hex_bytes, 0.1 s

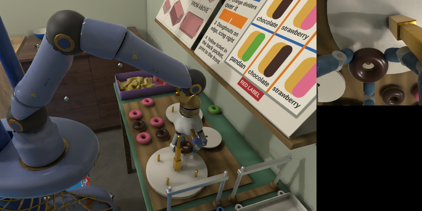R 93 551 516, 0 100 0, -93 0 36, 49, tips 0 -32 146, 28 16 146, -29 16 146. Base. Camera 619, 0 59 81, 100 0 0

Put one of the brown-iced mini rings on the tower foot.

7F980585380B7EF7FFC31800800800800800800800800800800800800
